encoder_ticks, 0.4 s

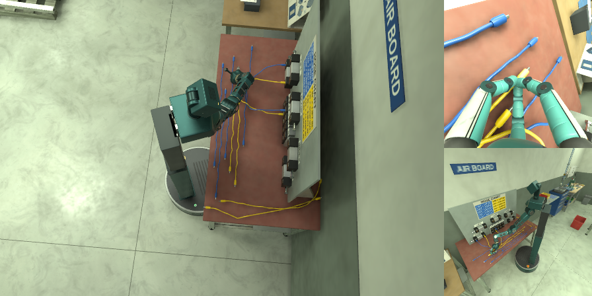R joints -44 36 47 41 -80 16, 426 491 26, 27 66 -70, 93 -1 36, 0, tips 0 -9 154, 3 1 151, -8 5 154. Torso joints 718. Base. Camera -69 -609 2122, 11 28 -95, 96 -28 3
1548,2458,2585,2510,1133,2234,0,0,-9,154,3,1,151,-8,5,154,718,0,0,2048

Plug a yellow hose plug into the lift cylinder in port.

1547,2446,2624,2507,1118,2258,0,0,0,149,-2,-2,148,3,-1,148,719,0,0,2048
